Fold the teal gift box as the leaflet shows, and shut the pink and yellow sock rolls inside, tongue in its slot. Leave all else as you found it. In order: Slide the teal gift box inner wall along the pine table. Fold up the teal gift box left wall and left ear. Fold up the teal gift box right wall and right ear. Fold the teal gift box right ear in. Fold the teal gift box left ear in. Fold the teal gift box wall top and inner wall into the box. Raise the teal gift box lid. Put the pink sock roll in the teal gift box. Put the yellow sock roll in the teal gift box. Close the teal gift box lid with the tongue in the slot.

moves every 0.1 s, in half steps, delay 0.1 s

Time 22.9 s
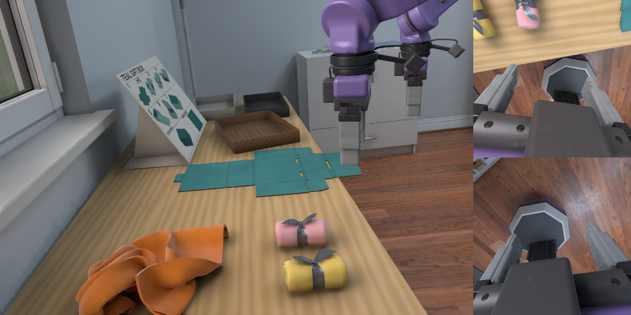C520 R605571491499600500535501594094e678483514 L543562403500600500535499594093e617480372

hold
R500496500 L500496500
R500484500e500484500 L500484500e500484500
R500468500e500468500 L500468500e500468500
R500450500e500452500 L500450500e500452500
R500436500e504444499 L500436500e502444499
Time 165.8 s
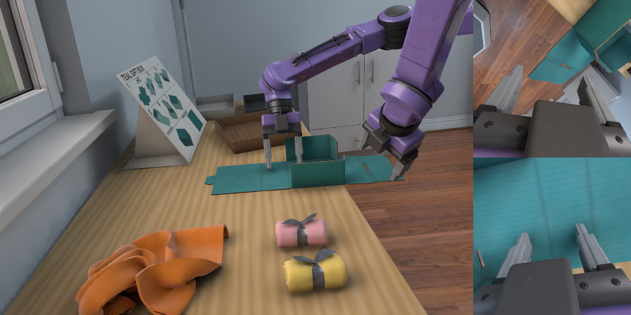C520 R520596477499592461400500504065e601523512 L567584440498578563453444568081e571472357

L517548487526520534500e459554516
L517550487526518534500e453568511
L517550487527518536500e451582502
L518550489527516536500e452594493
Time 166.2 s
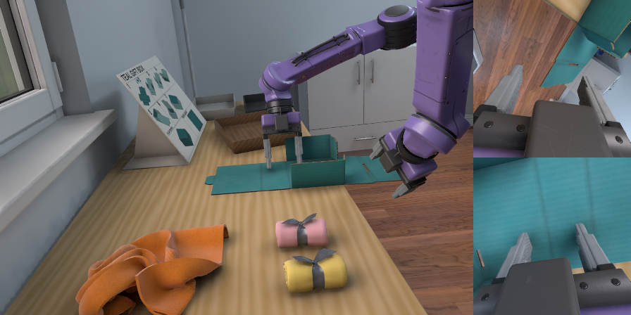C520 R520596477499592461400500504065e601523512 L571592438491566575475426562081e563483360

L518548491526516534500e459602481
L521544494530512531500
L525542499532506524500
L529540508536498517500
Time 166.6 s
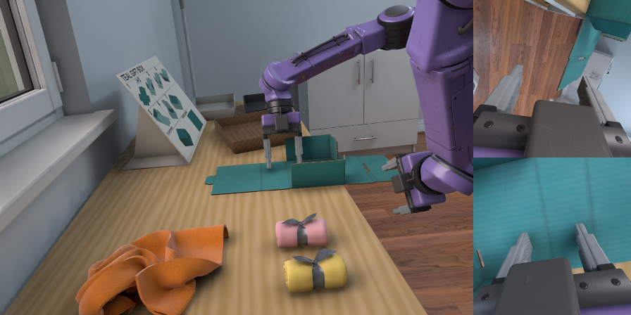C520 R520596477499592461400500504065e601523512 L574599436488553584494415553081e558495358

L532540518541492511500
L534540524543488506500
L534540526545486504500
L535540527546486501500
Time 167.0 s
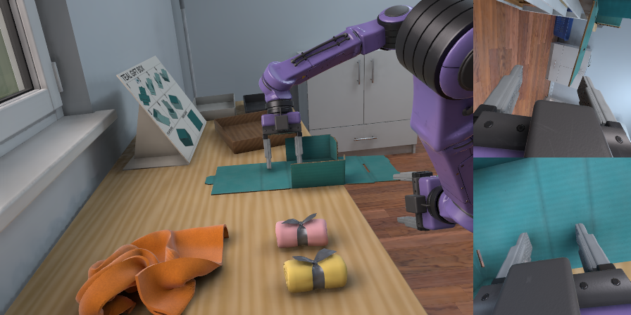C520 R520596477499592461400500504065e601523512 L579605439482533593501406534081e555518353

L535540529544486500500
L529538535539486499500
L518532541533488499500
L503522553523492500500
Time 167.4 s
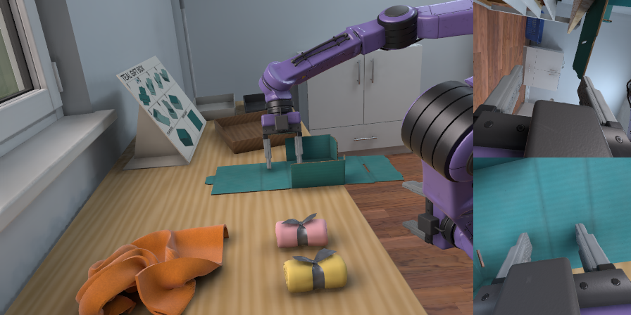C520 R520596477499592461400500504065e601523512 L584612444473507596500400507081e560545356

L491514563514496498500
L483506565
L484504559
L485502548
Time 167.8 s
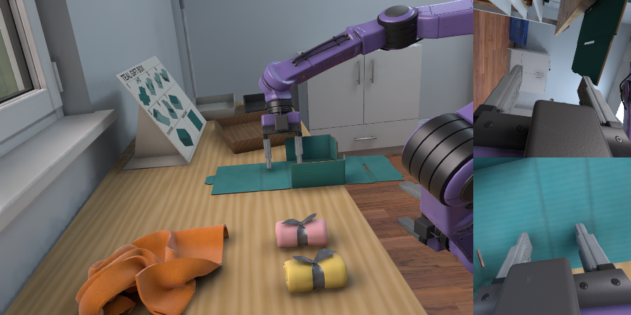C520 R520596477499592461400500504065e601523512 L584614452471499596500400499081e561551362

L490502536
L492502523
L495502512
hold
